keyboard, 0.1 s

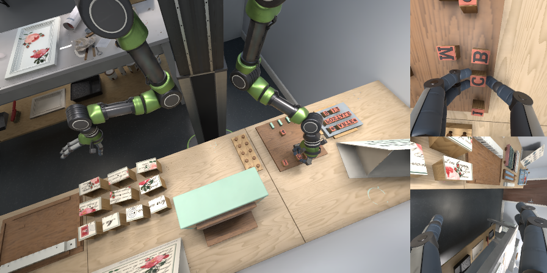R -625 717 306, -67 65 -36, -57 -76 -31, 126, tips 0 -75 146, 12 74 147, -12 74 147. L 392 909 326, -1 100 3, 29 3 -96, 23, tips 0 20 145, 12 -21 146, -12 -20 147. Base. Camera 1799, -9 89 45, 100 10 0

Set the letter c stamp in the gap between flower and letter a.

L> x15
